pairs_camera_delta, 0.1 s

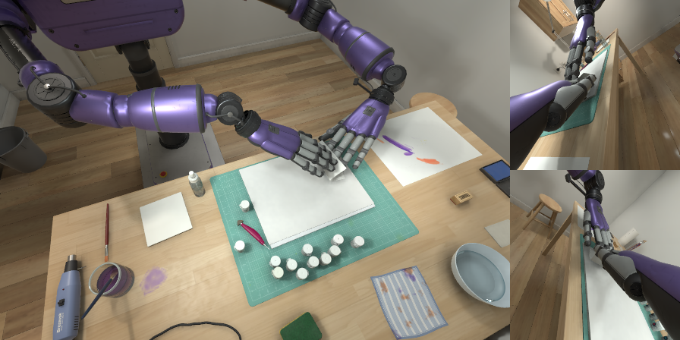R 115 -19 911, 15 65 75, 98 -3 -17, 51, tips 97 182 130, 45 250 170, 6 269 179, -31 254 171, -69 210 155. L 388 -80 1011, -10 73 68, 67 -46 59, 51, tips 98 -182 130, 46 -250 170, 8 -268 179, -31 -254 170, -69 -214 149. Camera 1507, 1 -53 -84

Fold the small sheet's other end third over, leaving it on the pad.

R: position x=+0 y=+0 z=+3 rotation rx=-0.5 ry=-1.5 rz=-0.2 grip=+1 thumb thumb_x=+0 thumb_y=+0 thumb_z=+0 index index_x=+3 index_y=+2 index_z=-2 middle middle_x=+2 middle_y=+1 middle_z=-1 ring ring_x=+0 ring_y=+0 ring_z=+0 little little_x=-1 little_y=+4 little_z=-6 | L: position x=+1 y=-3 z=-1 rotation rx=+1.1 ry=+1.7 rz=-0.1 grip=-1 thumb thumb_x=+0 thumb_y=+0 thumb_z=+0 index index_x=+1 index_y=-1 index_z=-1 middle middle_x=+2 middle_y=+2 middle_z=+2 ring ring_x=+0 ring_y=+0 ring_z=+0 little little_x=+0 little_y=+0 little_z=+0
